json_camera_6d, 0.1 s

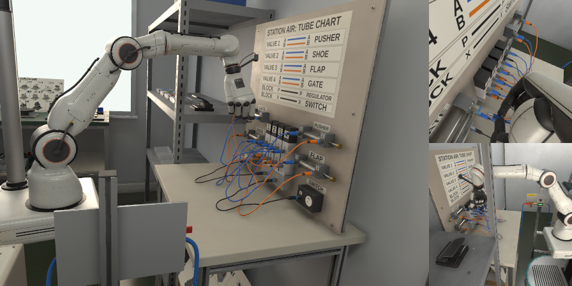R 128 -98 1232, 7 76 65, 28 61 -74, 0, tips 25 53 155, 26 78 157, 9 64 88, -15 62 79, -32 60 72. Base. Camera 1311, 8 -97 -24
{"arm": {"position": [0.128, -0.098, 1.232], "rotation": [0.958, -0.233, 0.165, 0.276, 0.608, -0.745], "gripper": 0.000, "thumb": [0.025, 0.053, 0.155], "index": [0.026, 0.078, 0.157], "middle": [0.009, 0.064, 0.088], "ring": [-0.015, 0.062, 0.079], "little": [-0.032, 0.060, 0.072]}, "base": [0.000, 0.000, 0.000]}

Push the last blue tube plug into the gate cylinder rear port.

{"arm": {"position": [0.128, -0.098, 1.232], "rotation": [0.958, -0.233, 0.165, 0.276, 0.608, -0.745], "gripper": 0.000, "thumb": [0.025, 0.060, 0.151], "index": [0.027, 0.071, 0.153], "middle": [0.009, 0.064, 0.088], "ring": [-0.015, 0.062, 0.079], "little": [-0.031, 0.060, 0.071]}, "base": [0.000, 0.000, 0.000]}
